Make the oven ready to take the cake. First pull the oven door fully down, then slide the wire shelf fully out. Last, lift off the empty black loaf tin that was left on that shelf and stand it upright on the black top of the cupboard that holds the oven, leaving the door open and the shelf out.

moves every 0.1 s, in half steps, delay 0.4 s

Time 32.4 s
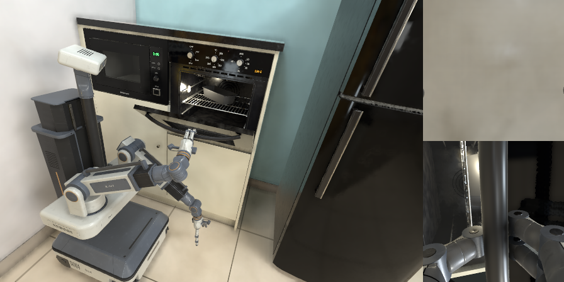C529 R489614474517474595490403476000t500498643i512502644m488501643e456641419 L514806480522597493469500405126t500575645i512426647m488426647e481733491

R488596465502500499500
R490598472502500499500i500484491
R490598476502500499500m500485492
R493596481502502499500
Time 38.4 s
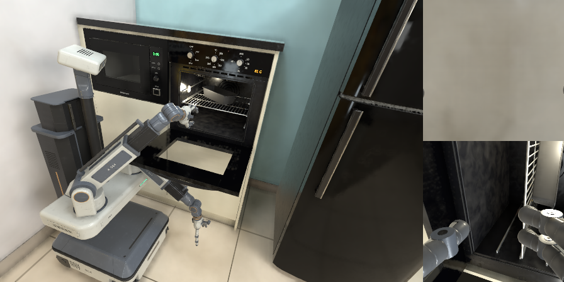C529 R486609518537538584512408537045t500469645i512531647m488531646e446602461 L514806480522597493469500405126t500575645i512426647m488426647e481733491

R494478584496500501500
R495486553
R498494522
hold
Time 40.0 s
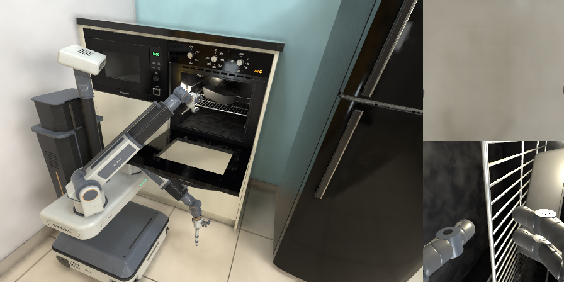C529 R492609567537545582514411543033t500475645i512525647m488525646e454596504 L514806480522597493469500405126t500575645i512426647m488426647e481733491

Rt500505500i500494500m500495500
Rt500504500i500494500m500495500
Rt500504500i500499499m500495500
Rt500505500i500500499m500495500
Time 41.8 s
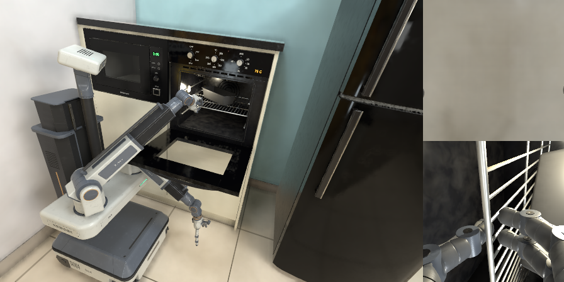C529 R493612569537543582514410542003t500492644i512512646m488511646e455599506 L514806480522597493469500405126t500575645i512426647m488426647e481733491

R470498414
R470498414
R471498416
R472498420
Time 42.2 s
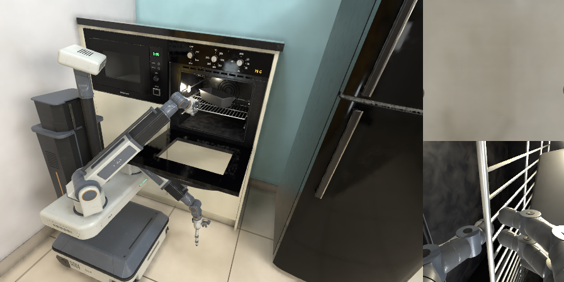C529 R488612555537543582513410541003t500492644i512512646m488511646e450601493 L514806480522597493469500405126t500575645i512426647m488426647e481733491

R475498430
R477498439
R481498451
R485498460
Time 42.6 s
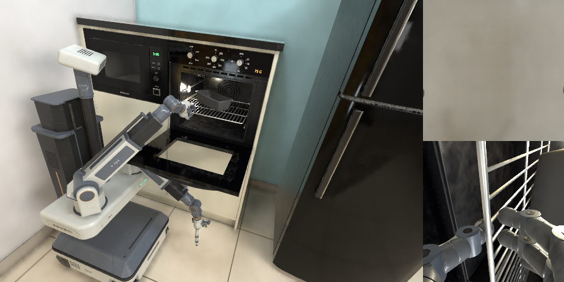C529 R483612537537543582513410541003t500492644i512512646m488511646e444602478 L514806480522597493469500405126t500575645i512426647m488426647e481733491

R486498469
R487498473
R491498483
R493498488
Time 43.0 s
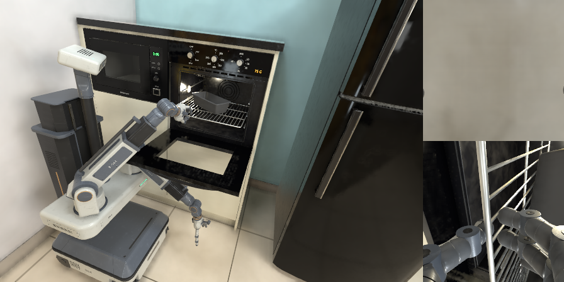C529 R479612526537543582513410541003t500492644i512512646m488511646e439603467 L514806480522597493469500405126t500575645i512426647m488426647e481733491

hold
hold
Rt500517491i500486494m500485494
Rt500504498i500496499m500496499
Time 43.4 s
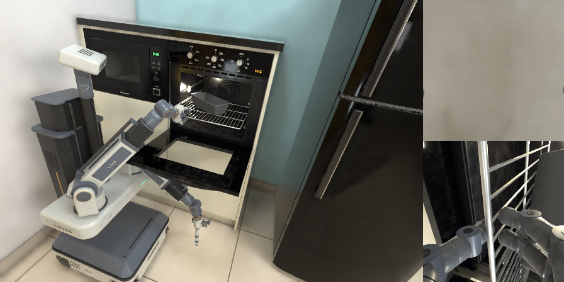C529 R477612520537543582513410541003t500492644i512513646m488512646e438603463 L514806480522597493469500405126t500575645i512426647m488426647e481733491

Rt500499500i500501500m500501500
Rt500497500i500502500m500502500
Rt500497499i500502499m500502499
Rt500493499i500504499m500504499
Rt500484501i500513500m500513500
Rt500477501i500521500m500520500 L500498500
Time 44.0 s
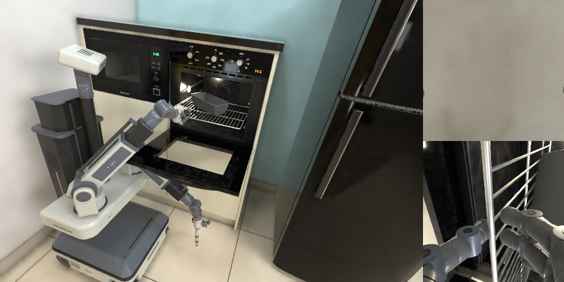C529 R477612520537544582513410542005t500492645i512514647m488513647e438603463 L514806480522597493469500405126t500575645i512426647m488426647e481733491

Rt500479501m500518500
R498498499i500510500
hold
hold
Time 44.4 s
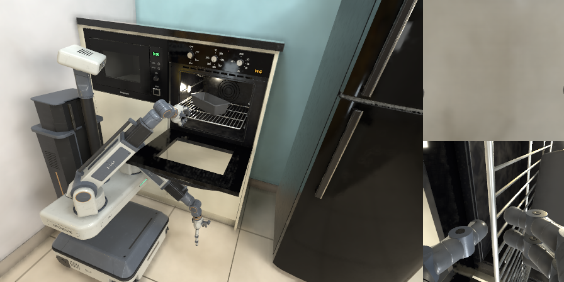C529 R476612519537544582514410542020t500483644i512520646m488519647e438603462 L514806480522597493469500405126t500575645i512426647m488426647e481733491

R500496494
R499490477502500499500
R504478457505498497500
R524462449507494498500
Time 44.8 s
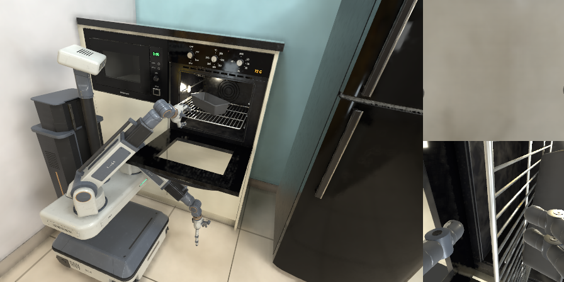C529 R476612519537544582514410542057t500463645i512536646m488536647e438603463 L514806480522597493469500405126t500575645i512426647m488426647e481733491

R547446456507492498500
R565436480504494499500
R565434513502500501500
R553446553497512503500
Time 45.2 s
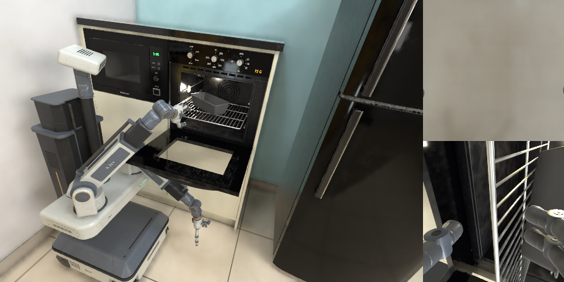C529 R477610514537543583513410541057t500462645i512536646m488537647e438602459 L514806480522597493469500405126t500575645i512426647m488426647e481733491

R535464584493522504500
R514482598490528505500
R498494598489532507500
R485498583486534511500
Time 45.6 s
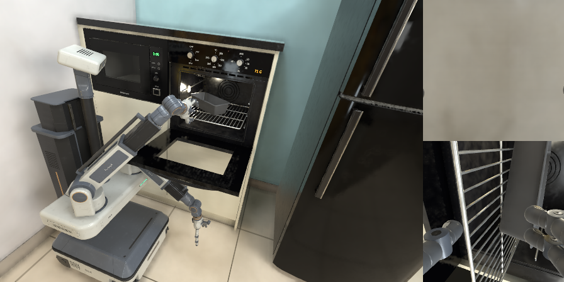C529 R488598510534540585511408538057t500462645i512536646m488537647e451591454 L514806480522597493469500405126t500575645i512426647m488426647e481733491

R481498570486532512500
R480498552486530512500
R480498538486530512500
R482498524488526513500
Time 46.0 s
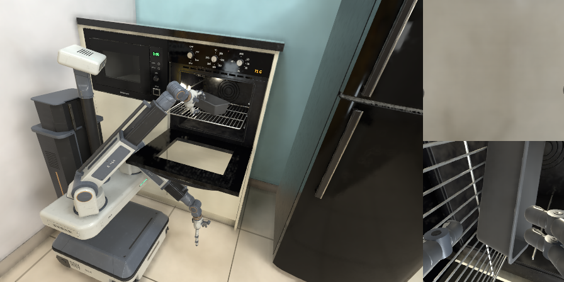C529 R494594526544546577521411541057t500462645i512536646m488537647e450583475 L514806480522597493469500405126t500575645i512426647m488426647e481733491

R488498513490520512500
R493498504
hold
R498498499
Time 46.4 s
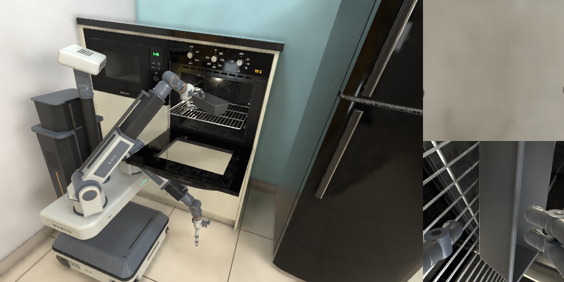C529 R490595539556559558540419543057t500462645i512536646m488537647e443576493 L514806480522597493469500405126t500575645i512426647m488426647e481733491

hold
R506500508t500505500i500495500m500495500
R526510525497500503500
R542520540494502505500t500505500i500495500m500495500
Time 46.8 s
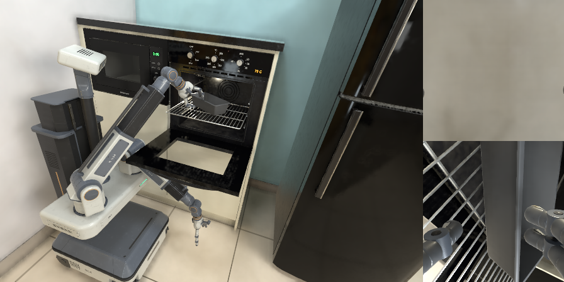C529 R489595541558564550548423543057t500462645i512536646m488537647e441573499 L514806480522597493469500405126t500575645i512426647m488426647e481733491

R540526539496502505500t500502500i500499500m500499500
R525524526t500508498i500494499m500493499
R513514512t500501500i500499500m500499500
Rt500508499i500493499m500493499
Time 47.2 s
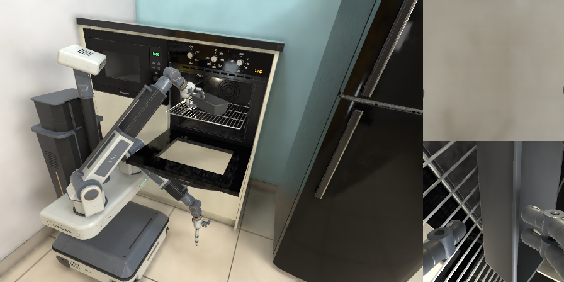C529 R493596544557566549549425544050t500466645i512533647m488533647e444573501 L514806480522597493469500405126t500575645i512426647m488426647e481733491

Rt500499501i500500501m500499500
hold
Rt500504501i500496501m500496501
Rt500505500i500495500
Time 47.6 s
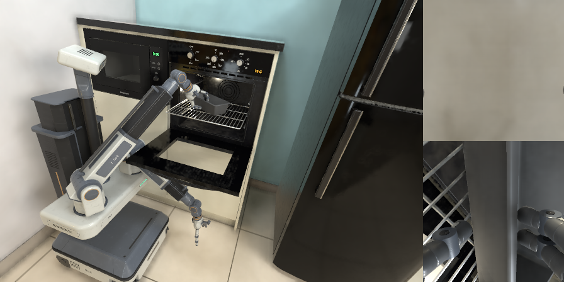C529 R498601549556567548551426544042t500471645i512529646m488529646e450576507 L514806480522597493469500405126t500575645i512426647m488426647e481733491

Rt500505500i500494500m500495500
Rt500505500i500494500m500494500
Rt500505500i500494500m500494500
Rt500505500i500494500m500495500
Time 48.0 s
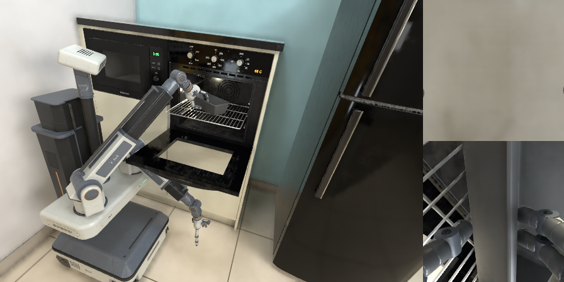C529 R498601549556567548551426544036t500474646i512527647m488526647e450576507 L514806480522597493469500405126t500575645i512426647m488426647e481733491

Rt500505500i500494500m500494500
Rt500505500i500494500m500494500
Rt500505500i500494500m500494500
Rt500505500i500494500m500494500
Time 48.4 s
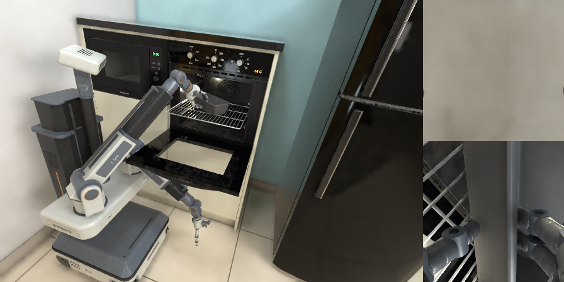C529 R498601549556567548551426544025t500479646i512520647m488521647e450576507 L514806480522597493469500405126t500575645i512426647m488426647e481733491

Rt500505500i500494500m500494500
Rt500500499i500494500m500494500
Rt500499500i500494500m500494500
Rt500509496i500494497m500494497
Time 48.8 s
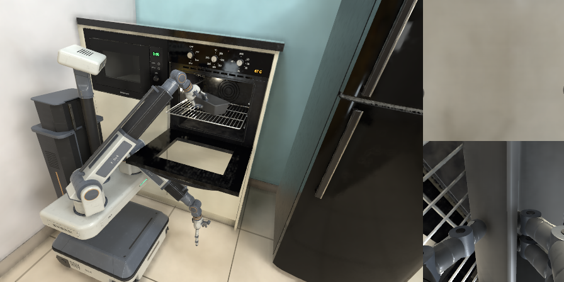C529 R498601549556567548551426544012t500485646i512514647m488514647e450576507 L514806480522597493469500405126t500575645i512426647m488426647e481733491

Rt500520491i500487493m500488493
Rt500529484i500480488m500481489
Rt500528484i500479488m500480489
R499496498500500500500t500526485
Ri500479488m500479488
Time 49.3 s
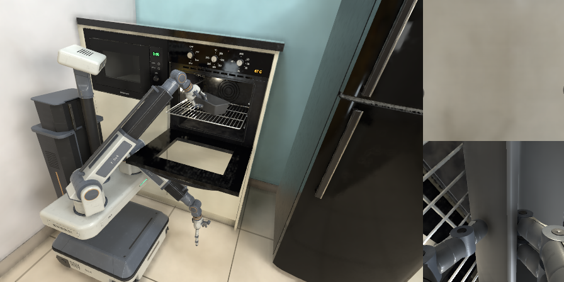C529 R498601549556567548551426544004t500487645i512508648m488507647e450576507 L514806480522597493469500405126t500575645i512426647m488426647e481733491

R498494499
hold
hold
hold
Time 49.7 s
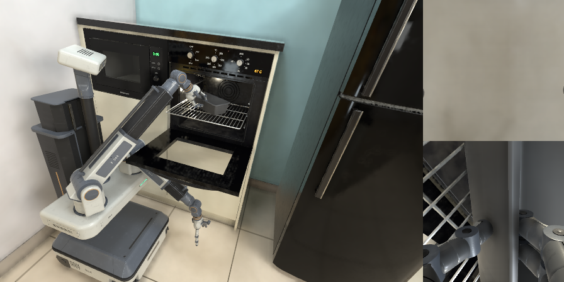C529 R498601549556568548551427544000t500491644i512507646m488507646e450576508 L514806480522597493469500405126t500575645i512426647m488426647e481733491

hold
hold
hold
hold
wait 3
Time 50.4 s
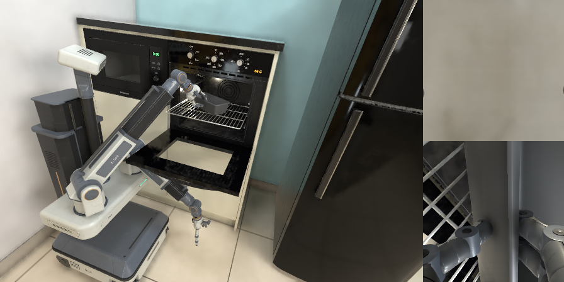C529 R498601549555568548551427545000t500491644i512507646m488507646e451576508 L514806480522597493469500405126t500575645i512426647m488426647e481733491

R497492495
R501482484501502498500
R506472466501508498500
R521468444501516498500
R533470424501522498500
R542480416501524498500
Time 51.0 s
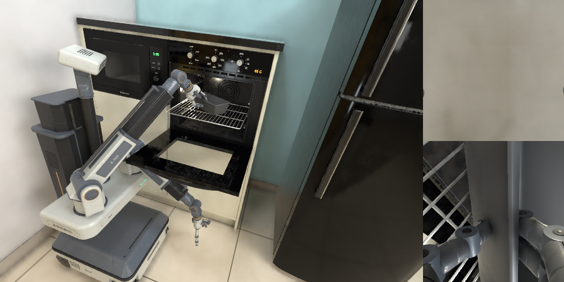C529 R498601549555568548551427545000t500491644i512507646m488507646e450576508 L514806480522597493469500405126t500575645i512426647m488426647e481733491

R536488429501522498500
R521492458
L500496500
hold
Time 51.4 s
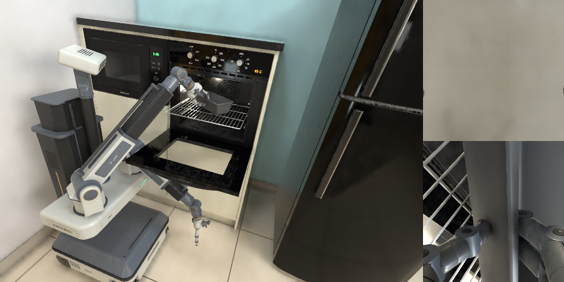C529 R502596538560568542555427540000t500491644i512507646m488507646e452571502 L514806480522597493469500405126t500575645i512426647m488426647e481733491

Rt500524486i500478487
R501496490502504499500
R516494461502514499500
R534494429501522498500
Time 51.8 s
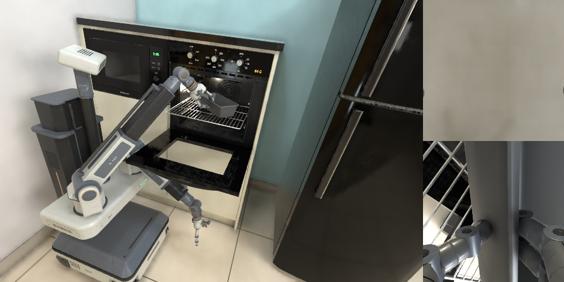C529 R508594529564568536559427534000t500491644i512507646m488507646e454570496 L514806480522597493469500405126t500575645i512426647m488426647e481733491

R544492409501528498500
R546490401501530498500
R545488399501532498500
R541490398501534498500
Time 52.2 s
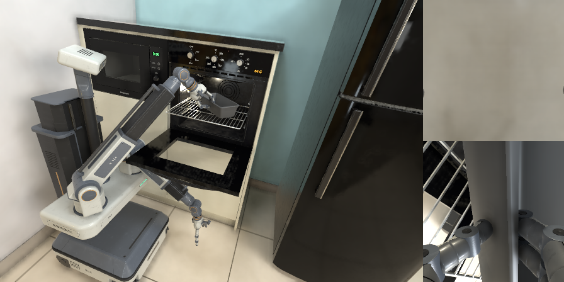C529 R509594526565568534560426531000t500491644i512507646m488507646e455570495 L514806480522597493469500405126t500575645i512426647m488426647e481733491

R537490398502534499500
R532492395502534499500
R526494393501534498500
R518502393501534498500
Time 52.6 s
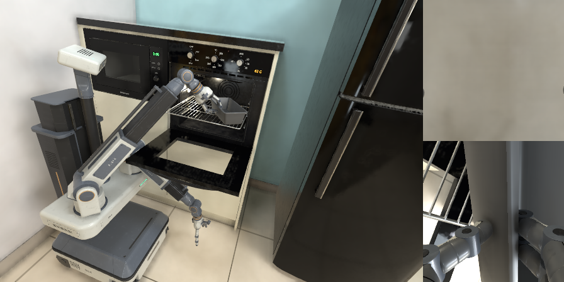C529 R519593505571568519565426518000t500491644i512507646m488507646e460570485 L514806480522597493469500405126t500575645i512426647m488426647e481733491

R504516395501534498500
R493534400501532498500
R478556412501526498500
R469574428498520499500
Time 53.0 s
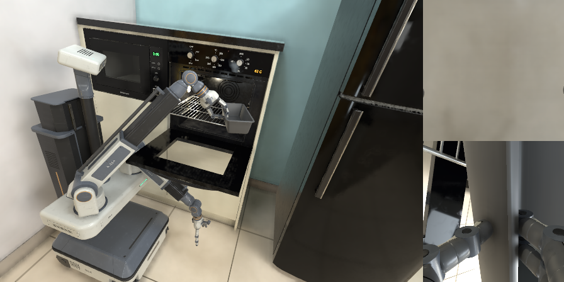C529 R526593483574568502568426501000t500491644i512507646m488507646e465569475 L514806480522597493469500405126t500575645i512426647m488426647e481733491

R462586445496516499500
R460592459496512501500
R460596467496510501500
R464598475496508501500
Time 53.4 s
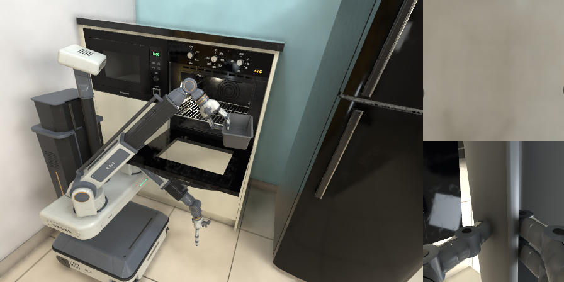C529 R526600462573568487566426486000t500491644i512507646m488507646e464576465 L514806480522597493469500405126t500575645i512426647m488426647e481733491

R468596482
R473588486498504499500
R480574490
R487558496498502499500
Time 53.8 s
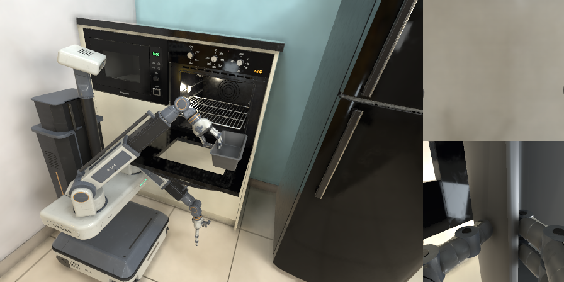C529 R518620452570568478565426481000t500491644i512507646m488507646e457595460 L514806480522597493469500405126t500575645i512426647m488426647e481733491

R490544499
R494532500498500499500t500523487
R496524499
R496518499
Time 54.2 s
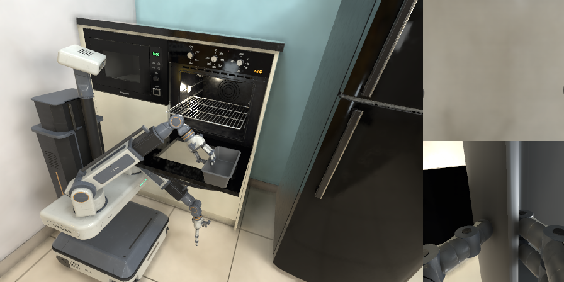C529 R513638449569568475565426481000t500491644i512507646m488507646e451613458 L514806480522597493469500405126t500575645i512426647m488426647e481733491

hold
R498500501
hold
hold
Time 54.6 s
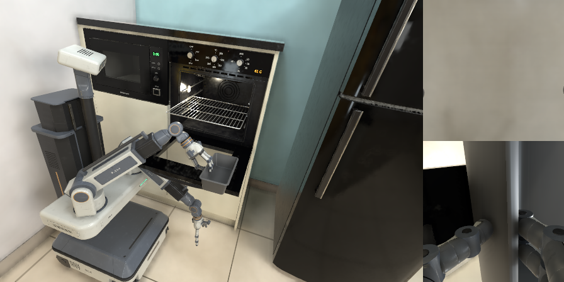C529 R512648448569568474565426481000t500491644i512507646m488507646e450620458 L514806480522597493469500405126t500575645i512426647m488426647e481733491

R500500500t500515493i500485492m500485492
Rt500504499i500496499m500496499
Rt500499500i500501500m500501500
Rt500497500i500502500m500502500
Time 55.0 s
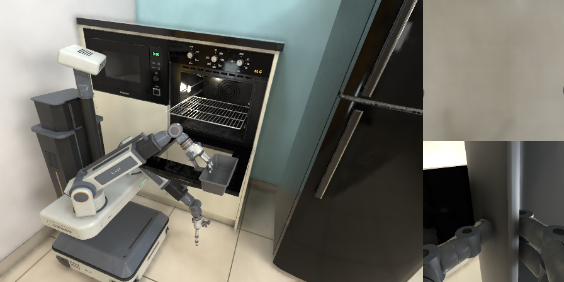C529 R512649448569567474565426481000t500492644i512507646m488507646e449621458 L514806480522597493469500405126t500575645i512426647m488426647e481733491

Rt500496500i500502499m500502499
Rt500494500i500505499m500505499
Rt500483501i500516499m500516499
Rt500477501i500523500m500523500
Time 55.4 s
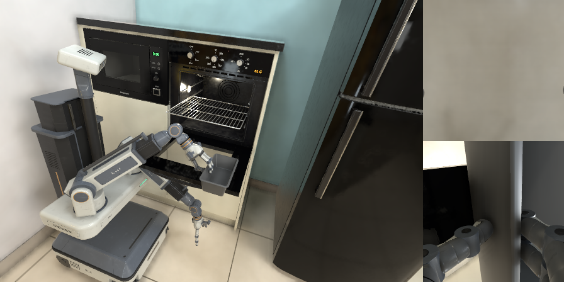C529 R512649448569568474565426481002t500491644i512510647m488510647e449621458 L514806480522597493469500405126t500575645i512426647m488426647e481733491

R498498499499500502500t500481501i500521500m500520500
Ri500513500
Ri500505500m500505500
Rt500498500
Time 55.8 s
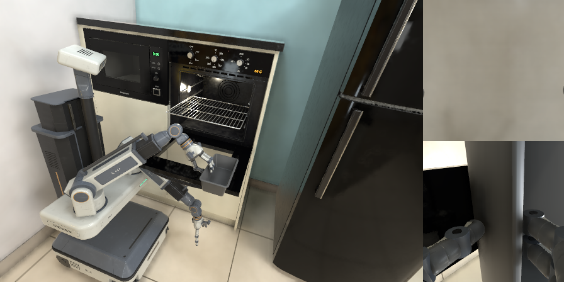C529 R512649448569567474565426481023t500479645i512519646m488519646e449621458 L514806480522597493469500405126t500575645i512426647m488426647e481733491

R498492501
R496478501
R494462500501500498500
R490444497501498496500
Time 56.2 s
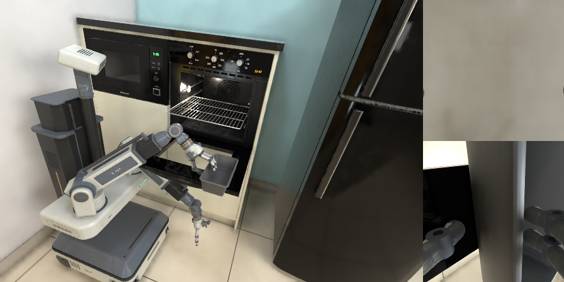C529 R512649448569568474565427481054t500464645i512535646m488535646e450621458 L514806480522597493469500405126t500575645i512426647m488426647e481733491

R485432493499496496500
R483428488500494494500
R484436489502494494500
R490462493
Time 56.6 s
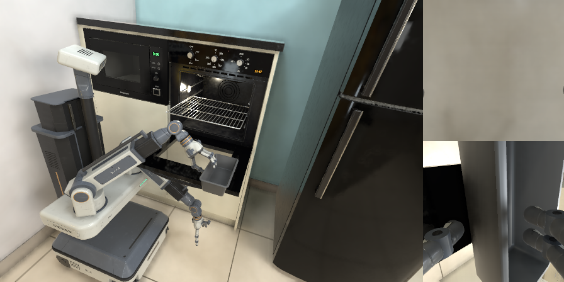C529 R511645448569568474565426481055t500464645i512535646m488535646e449618458 L514806480522597493469500405126t500575645i512426647m488426647e481733491

R496486499
hold
hold
R510466482507500490500t500494500i500506500m500506500
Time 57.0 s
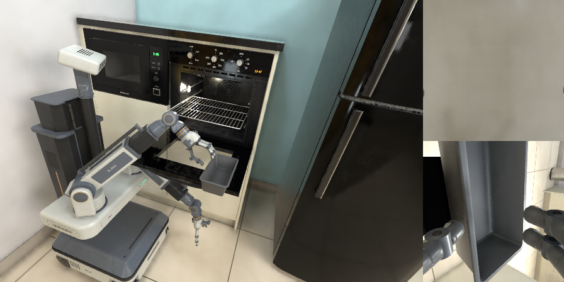C529 R508631447573565478563424483055t500464645i512535646m488535646e446608456 L514806480522597493469500405126t500575645i512426647m488426647e481733491

R522434461516498480500t500485500i500515500m500515500
R526426443523496473500t500478500i500522500m500522500
R524440434523494471500t500474500i500524500m500524500
R520460427525492472500t500477501i500525500m500525500
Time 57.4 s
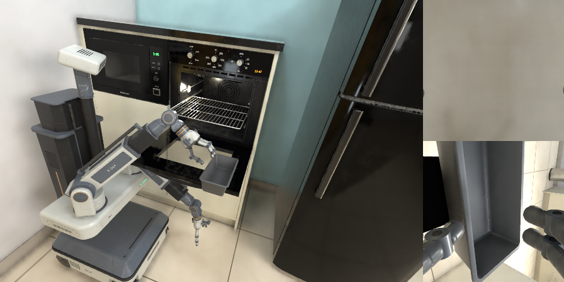C529 R508630447573565478562424483055t500463645i512535646m488535646e445607455 L514806480522597493469500405126t500575645i512426647m488426647e481733491

R517476424525492472500t500485500
R511488422526490475500t500493500i500510499m500510499
R508496423528488475500t500495499m500503500
R506502425528486475500t500497500i500501500
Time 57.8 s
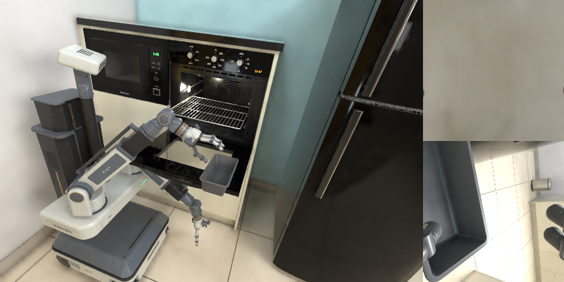C529 R514616435584553490548417472105t500438646i512560647m488560647e445601442 L514806480522597493469500405126t500575645i512426647m488426647e481733491

R502506430528486477500t500499500
R501510435529486480500
R499514441530484482500
R497518447530482484500
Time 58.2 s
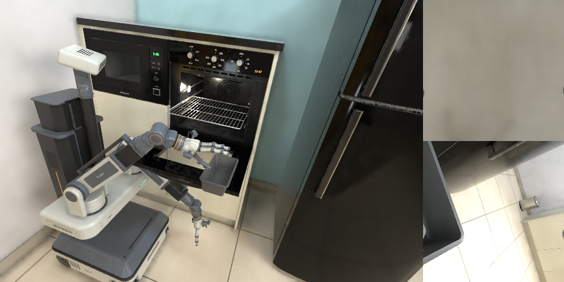C529 R517614419593537506536416459126t500425646i512574646m488574646e442607422 L514806480522597493469500405126t500575645i512426647m488426647e481733491

R495518455530482484500
R493520460531482486500
R492524464531480488500
R492526470531478488500
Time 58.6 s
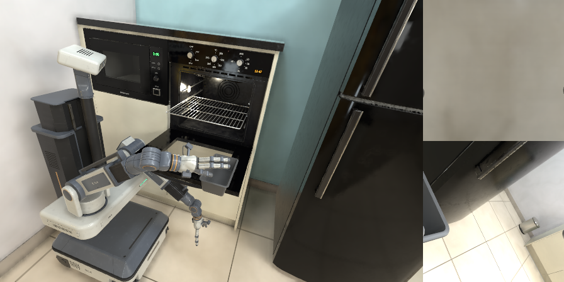C529 R517617406595521522530422445126t500425646i512574647m488574647e441617403 L514806480522597493469500405126t500575645i512426647m488426647e481733491

R493528475531478488500
R493532481530478490500
R494534486530478492500
R495534490530476492500
